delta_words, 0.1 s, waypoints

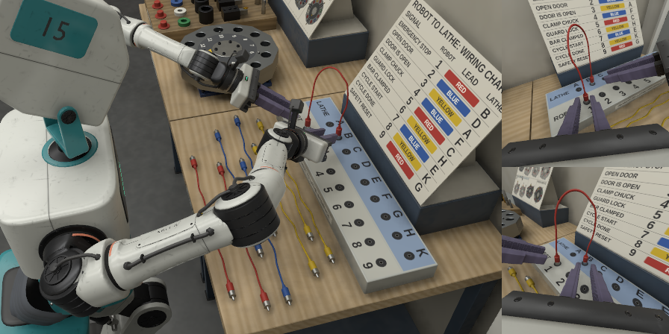R 185 878 1023, 53 49 69, 80 -1 -60, 24. L 108 879 1116, 86 50 -10, -11 -1 -99, 24. Base. Camera 973, 0 69 72, 100 0 0

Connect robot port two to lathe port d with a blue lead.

R left 14 up 2 near 17 tipnear 1 tipleft 1 L left 7 up 3 away 1 tipaway 0 B500500500
